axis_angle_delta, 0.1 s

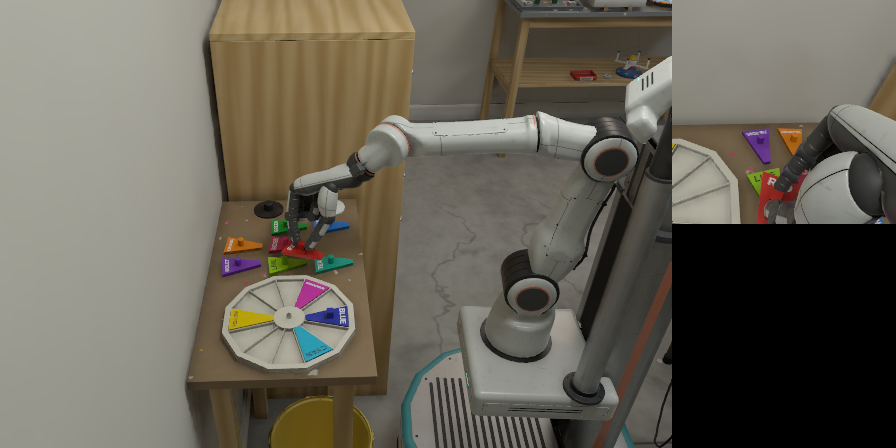R 570 16 78, 20 33 -92, 90 -44 4, 0, tips 22 52 176, 22 83 178, 10 64 90, -14 61 81, -31 59 73. Camera 457 1069 881, 3 -81 -58, -100 -4 0

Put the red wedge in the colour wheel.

position: 1.2 2.2 0.1; rotation: -0.08 -0.08 -0.99 6.3; gripper: 0.0; thumb: 0.1 0.9 -0.3; index: 0.2 -0.9 -0.3; middle: 0.0 0.0 0.0; ring: -0.1 0.0 -0.1; little: 0.0 0.0 -0.1
